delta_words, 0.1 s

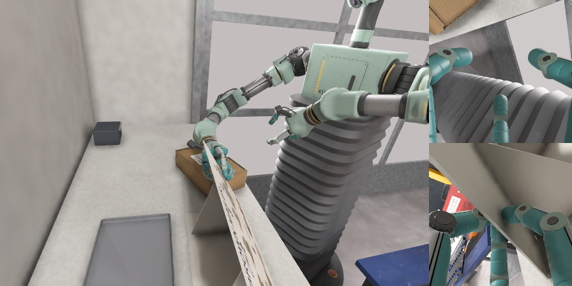R 61 397 578, 30 15 -94, -3 99 15, 2, tips 0 -11 143, 8 5 144, -7 2 142. L 238 314 743, -39 67 63, -35 -74 57, 67, tips 0 41 147, 36 -21 147, -36 -21 146. Base. Camera 549, 4 44 90, 100 -8 0

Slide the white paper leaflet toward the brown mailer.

R left 11 away 13 ccw 2 close 2t500505499i492496496m505499498 L right 0 open 1t500500500i500500500m500500500 B500500500
